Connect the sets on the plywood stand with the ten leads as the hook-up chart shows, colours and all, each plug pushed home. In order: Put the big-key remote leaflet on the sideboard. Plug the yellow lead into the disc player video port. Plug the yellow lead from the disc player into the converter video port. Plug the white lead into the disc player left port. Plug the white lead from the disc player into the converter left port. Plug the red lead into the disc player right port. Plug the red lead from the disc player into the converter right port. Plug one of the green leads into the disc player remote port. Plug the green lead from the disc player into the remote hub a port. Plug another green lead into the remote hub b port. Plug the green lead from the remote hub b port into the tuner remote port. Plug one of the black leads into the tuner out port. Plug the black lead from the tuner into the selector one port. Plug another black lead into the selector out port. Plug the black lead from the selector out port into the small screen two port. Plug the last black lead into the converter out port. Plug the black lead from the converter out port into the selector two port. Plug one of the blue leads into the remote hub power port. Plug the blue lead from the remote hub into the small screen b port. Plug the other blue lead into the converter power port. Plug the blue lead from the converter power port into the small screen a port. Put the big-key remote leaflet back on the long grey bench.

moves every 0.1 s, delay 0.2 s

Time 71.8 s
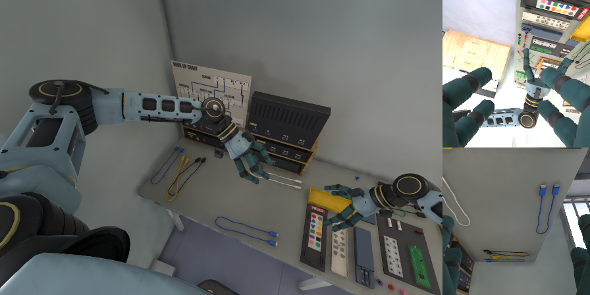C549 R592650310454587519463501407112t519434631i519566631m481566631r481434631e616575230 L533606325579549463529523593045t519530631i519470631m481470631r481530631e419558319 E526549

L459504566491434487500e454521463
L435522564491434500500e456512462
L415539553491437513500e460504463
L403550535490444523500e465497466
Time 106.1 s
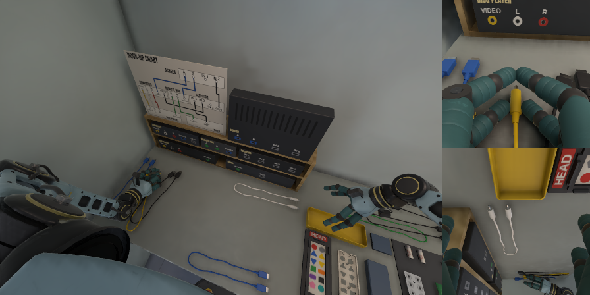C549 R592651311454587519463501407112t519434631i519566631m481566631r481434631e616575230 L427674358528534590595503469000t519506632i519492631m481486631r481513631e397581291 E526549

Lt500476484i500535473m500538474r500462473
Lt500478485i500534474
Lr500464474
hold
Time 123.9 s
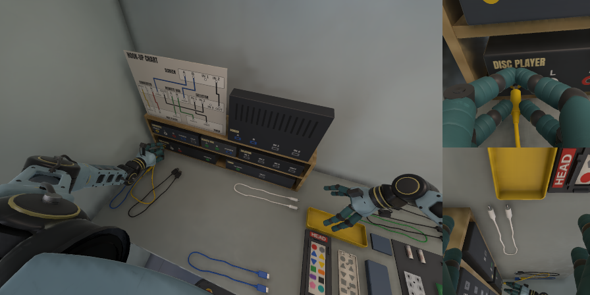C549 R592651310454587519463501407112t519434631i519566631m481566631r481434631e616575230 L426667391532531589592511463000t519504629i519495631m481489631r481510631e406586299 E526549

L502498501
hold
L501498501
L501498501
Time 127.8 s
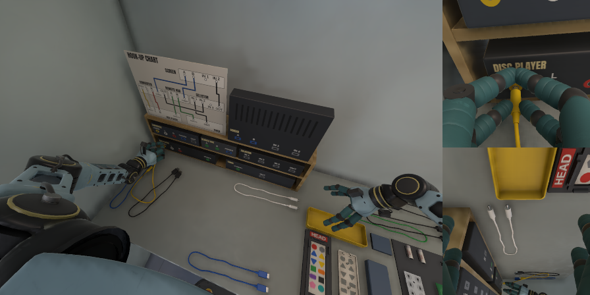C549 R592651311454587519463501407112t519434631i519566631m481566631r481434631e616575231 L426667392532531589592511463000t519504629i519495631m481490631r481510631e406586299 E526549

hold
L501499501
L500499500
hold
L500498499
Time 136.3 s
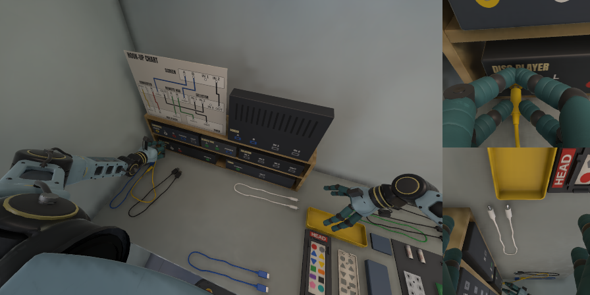C549 R592651311454587519463501407112t519434631i519566631m481566631r481434631e616575231 L427667393529544585592510463000t519504629i519495631m481490631r481510631e403582300 E526549

hold
hold
L501499501
hold
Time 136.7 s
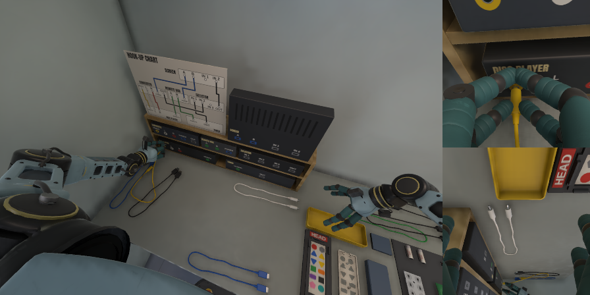C549 R592651311454587519463501407112t519434631i519566631m481566631r481434631e616575230 L426667393529544585592510463000t519504629i519495631m481490631r481510631e403581300 E526549

hold
L501499501
L501499502
L501500502
L502500501
L501500500
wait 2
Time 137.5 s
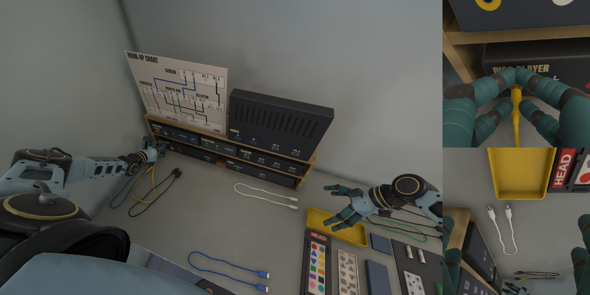C549 R592651311454587519463501407112t519434631i519566631m481566631r481434631e616575231 L427667394529544585592510463000t519504629i519495631m481490631r481510631e404582300 E526549

L500499498
L501500499
L500499499
L500499498
L500499499
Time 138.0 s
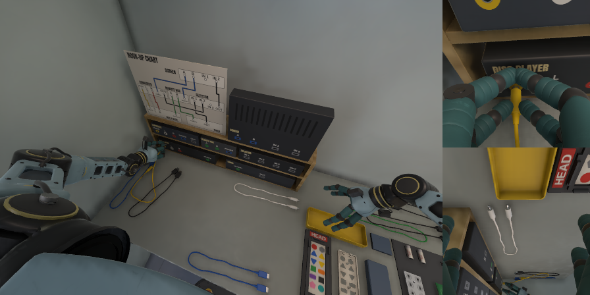C549 R592651311454587519463501407112t519434631i519566631m481566631r481434631e616575231 L427667393529544585592510463000t519504629i519495631m481490631r481510631e403582300 E526549

L501500500
L501500501
L502500502
hold
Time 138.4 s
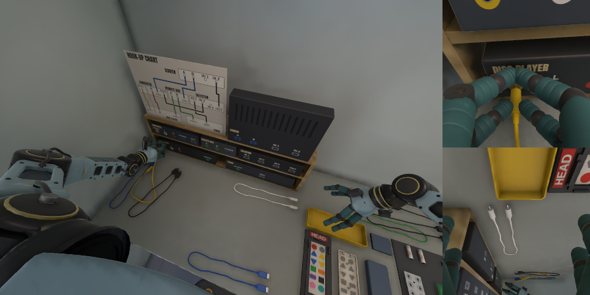C549 R592651311454587519463501407112t519434631i519566631m481566631r481434631e616575230 L426667393529544585592510463000t519504629i519495631m481490631r481510631e403582300 E526549

hold
L501499502
L500499500
hold
L501500500
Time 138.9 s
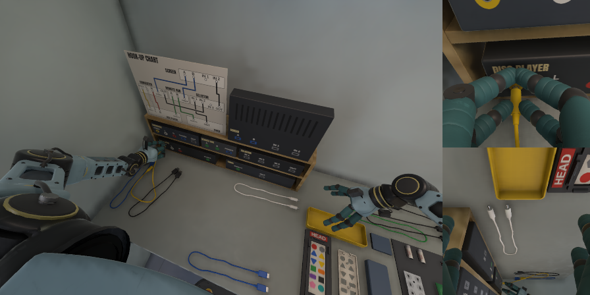C549 R592651311454587519463501407112t519434631i519566631m481566631r481434631e616575231 L427667394529544585592510463000t519504629i519495631m481490631r481510631e404582300 E526549

L501499499
L500499499
hold
L499499498
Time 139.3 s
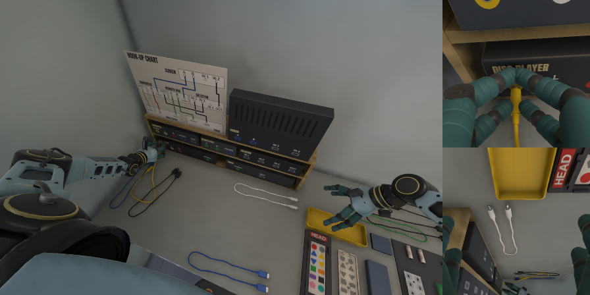C549 R592651311454587519463501407112t519434631i519566631m481566631r481434631e616575231 L427667393529544585592510463000t519504629i519495631m481490631r481510631e403582300 E526549

L500498499
L501499500
L501499501
L501499502
hold
L501500502
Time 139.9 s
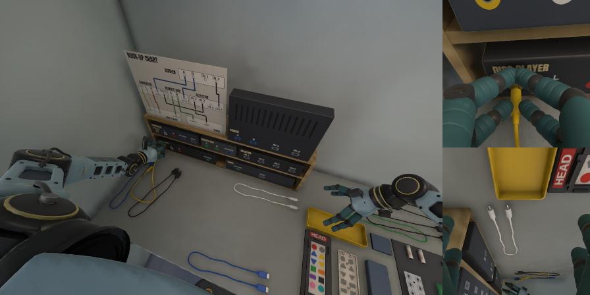C549 R592651311454587519463501407112t519434631i519566631m481566631r481434631e616575230 L427667393529544585592510463000t519504629i519495631m481490631r481510631e403582300 E526549

hold
L501499500
hold
L500500500
L500499499
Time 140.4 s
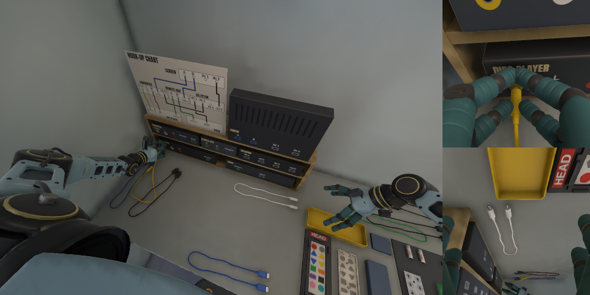C549 R592651311454587519463501407112t519434631i519566631m481566631r481434631e616575231 L427667394529544585592510463000t519504629i519495631m481490631r481510631e404582300 E526549

hold
L501499499
L501499498
hold
L500499499
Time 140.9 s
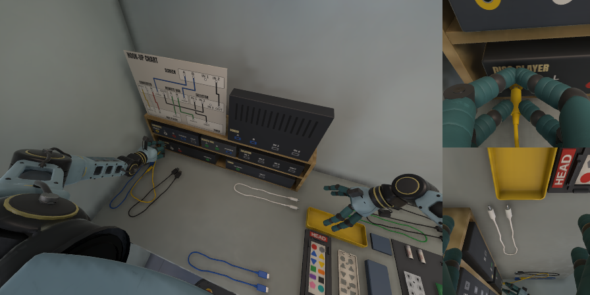C549 R592651311454587519463501407112t519434631i519566631m481566631r481434631e616575230 L426667393529544585592510463000t519504629i519495631m481490631r481510631e403582300 E526549

L501499500
L501500502
hold
L502500503
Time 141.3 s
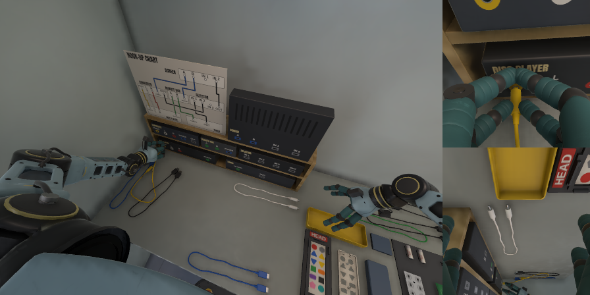C549 R592651311454587519463501407112t519434631i519566631m481566631r481434631e616575230 L427667393529544585592510463000t519504629i519495631m481490631r481510631e403581300 E526549

L502499502
L501499501
L501500500
hold
L502499499
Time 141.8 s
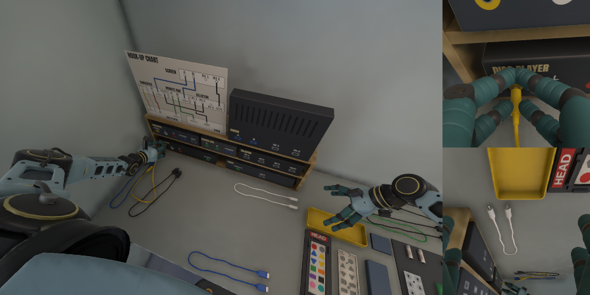C549 R592651311454587519463501407112t519434631i519566631m481566631r481434631e616576231 L427667394529544585592510463000t519504629i519495631m481490631r481510631e404582300 E526549

L501500498
L501500499
L500500499
L500499498
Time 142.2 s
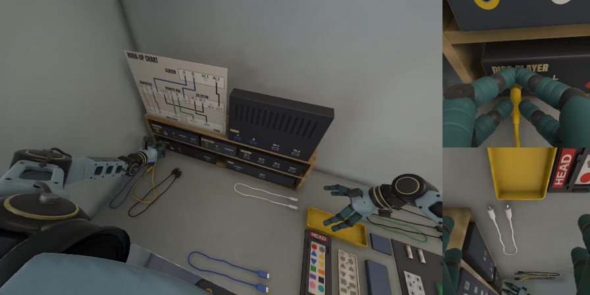C549 R592651311454587519463501407112t519434631i519566631m481566631r481434631e616575231 L427667393529544585592510463000t519504629i519495631m481490631r481510631e403582300 E526549

L501499499
L501500500
L501500501
L502500502
hold
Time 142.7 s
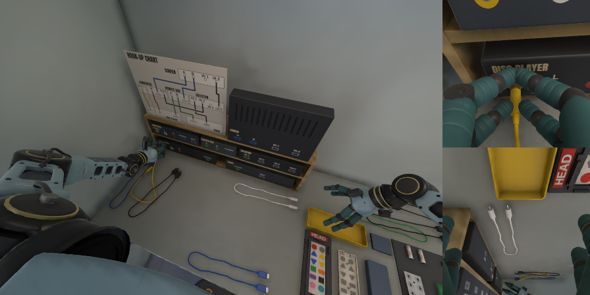C549 R592651311454587519463501407112t519434631i519566631m481566631r481434631e616575230 L427667393529544585592510463000t519504629i519495631m481490631r481510631e403582300 E526549

L501499501
hold
L500500500
L500499500
hold
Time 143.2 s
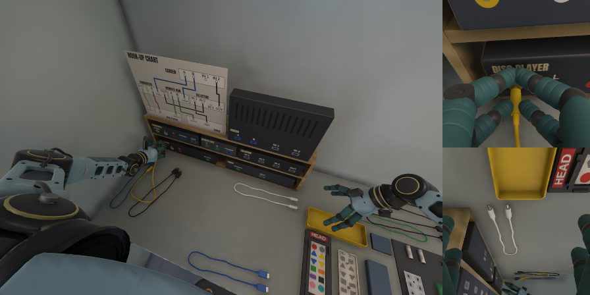C549 R592651311454587519463501407112t519434631i519566631m481566631r481434631e616575231 L427667393529544585592510463000t519504629i519495631m481490631r481510631e404582300 E526549

L499498499
hold
L499499499
L499498499
hold
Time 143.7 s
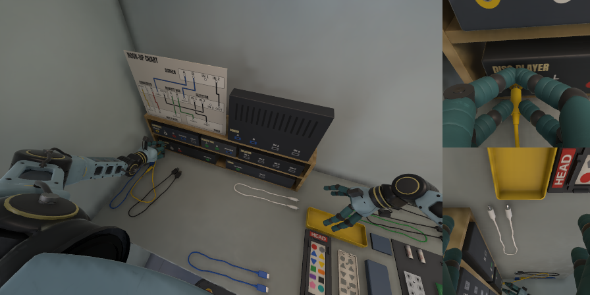C549 R592651311454587519463501407112t519434631i519566631m481566631r481434631e616575230 L426667393529544585592510463000t519504629i519495631m481490631r481510631e403582300 E526549

L500498500
L500499501
L501499502
hold
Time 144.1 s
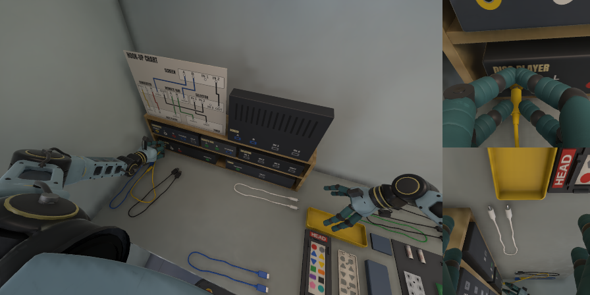C549 R592651311454587519463501407112t519434631i519566631m481566631r481434631e616575230 L426667393529544585592510463000t519504629i519495631m481490631r481510631e403582300 E526549

hold
hold
L500499500501500500500
L500499501502500499500
L500500500504500499500
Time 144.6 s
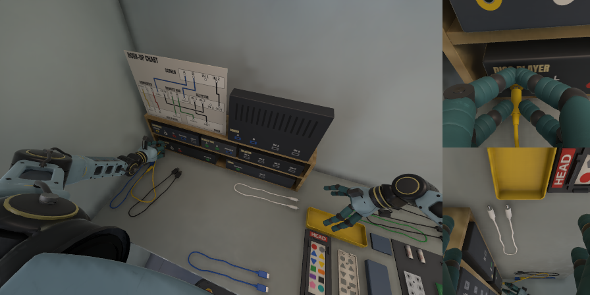C549 R592651311454587519463501407112t519434631i519566631m481566631r481434631e616575231 L426667393529544585592510463000t519504629i519495631m481490631r481510631e403582300 E526549

L500500500505500498500
L500500500506500498500
L500500499506500498500
L500499499507499498500
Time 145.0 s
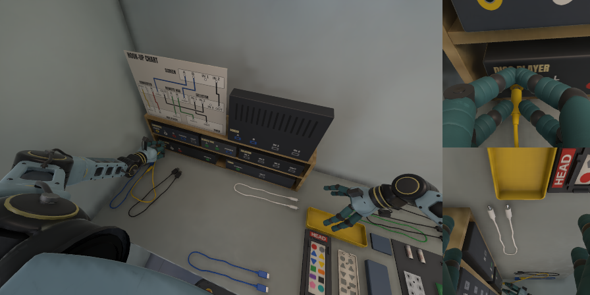C549 R592651311454587519463501407112t519434631i519566631m481566631r481434631e616575231 L426667393530541586592510463000t519504629i519495631m481490631r481510631e404583300 E526549

L500499500506499498500
L500499499506500498500
L500499500505500498500
L500499500
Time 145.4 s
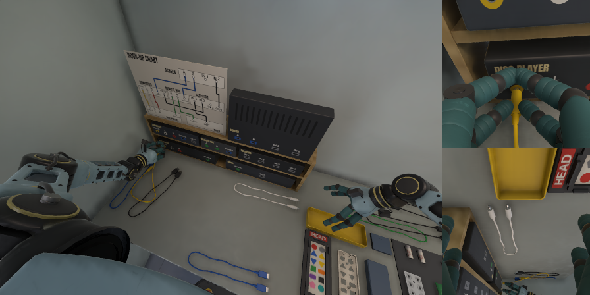C549 R592651311454587519463501407112t519434631i519566631m481566631r481434631e616575231 L426667393531535588593511464000t519504629i519495631m481490631r481510631e405585299 E526549

L500499500
hold
hold
hold
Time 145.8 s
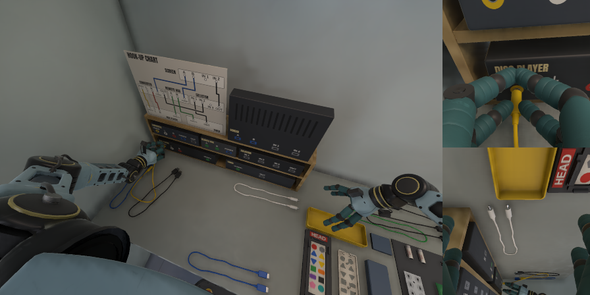C549 R592651311454587519463501407112t519434631i519566631m481566631r481434631e616575231 L426667393531531590593510464000t519504629i519495631m481490631r481510631e406586299 E526549

hold
L501499501
L501499502
hold
L501499502
hold
L502499503
hold
L502499504
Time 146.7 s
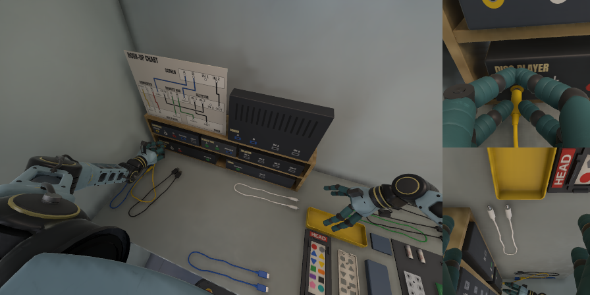C549 R592651311454587519463501407112t519434631i519566631m481566631r481434631e616575231 L426667393531531590593510464000t519504629i519495631m481490631r481510631e406587299 E526549

hold
L500499500500500500500
hold
hold
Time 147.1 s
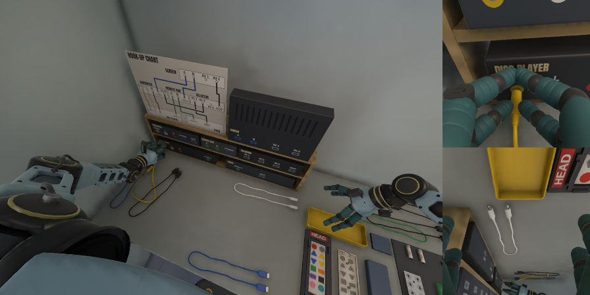C549 R592651311454587519463501407112t519434631i519566631m481566631r481434631e616576231 L426667394531532590593510464000t519504629i519495631m481490631r481510631e407587300 E526549

hold
hold
hold
L500499499500500500500
hold
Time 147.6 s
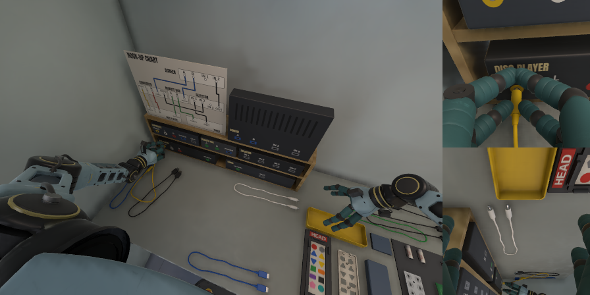C549 R592651311454587519463501407112t519434631i519566631m481566631r481434631e616575231 L426667393531532589593510464000t519504629i519495631m481490631r481510631e406586299 E526549

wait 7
Lt500482489i500530478m500533478r500468479
Lt500495496i500513491m500516491r500484491
Lt500508501i500494499m500499499r500502499
Lt500511502i500489501m500494500r500506500
Lm500494500r500506500
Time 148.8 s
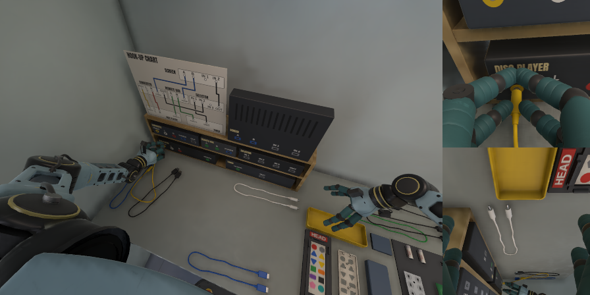C549 R592651311454587519463501407112t519434631i519566631m481566631r481434631e616575230 L426667393531532589593510464000t519506629i519495630m481489631r481510631e406586299 E526549

Lm500495500r500505501
Lm500498500r500502500
hold
Li500499500m500501500
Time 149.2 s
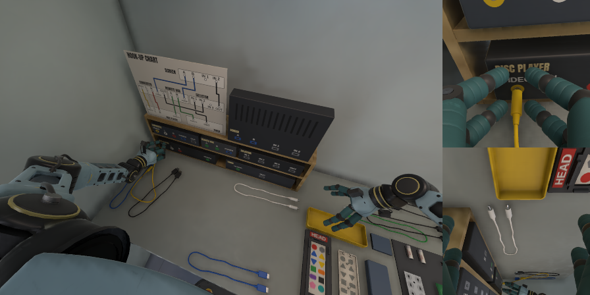C549 R592651310454587519463501407112t519434631i519566631m481566631r481434631e616575230 L426667393531532589593510464016t519516631i519484631m481484631r481516631e406586299 E526549

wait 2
L500499498
L500499497501500500500
L499499495
L499499494500499499500
L499500493
L499500493499500500500
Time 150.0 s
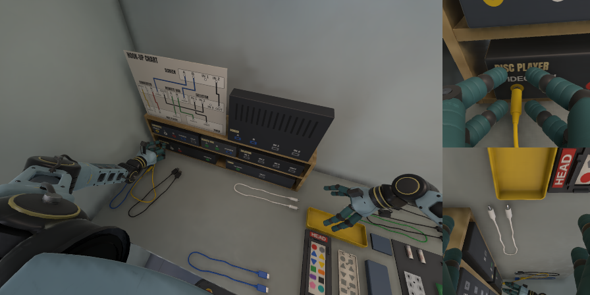C549 R592651310454587519463501407112t519434631i519566631m481566631r481434631e616575230 L426667392531532589593511464016t519516631i519484631m481484631r481516631e406586299 E526549

L499500493
L499500495499500500500
hold
hold
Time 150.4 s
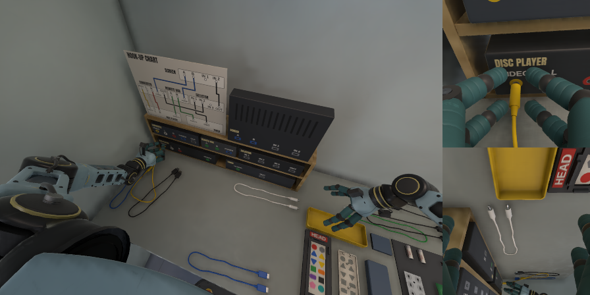C549 R592651310454587519463501407112t519434631i519566631m481566631r481434631e616575230 L425667390531532589593510464016t519516631i519484631m481484631r481516631e404585298 E526549

L500499498
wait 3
L500500499
L499501499
hold
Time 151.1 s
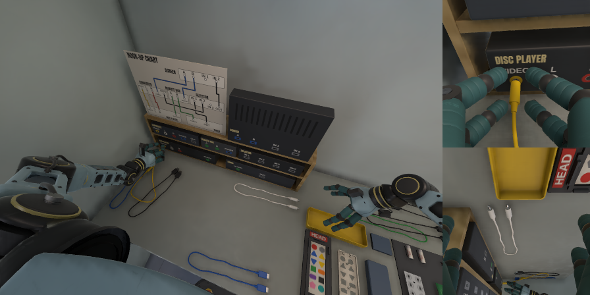C549 R592651311454587519463501407112t519434631i519566631m481566631r481434631e616575230 L425668390531533589593509464016t519516631i519484631m481484631r481516631e404585298 E526549

L500501499
hold
L500500499
hold
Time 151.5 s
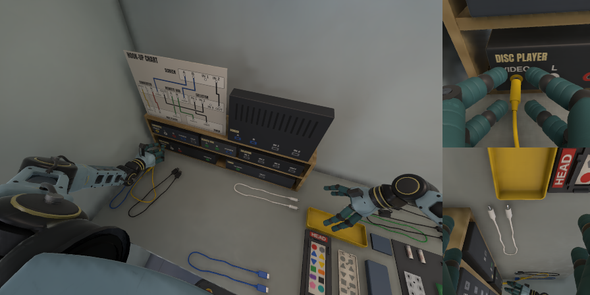C549 R592651310454587519463501407112t519434631i519566631m481566631r481434631e616575230 L425668390531533589593509464016t519516631i519484631m481484631r481516631e405586298 E526549

Lt500494500i500505500m500504501r500496501
hold
Lt500494500i500505500m500505500r500496500
Lt500494500i500506500m500506500r500494500
Lt500494500i500505500m500506500r500494500
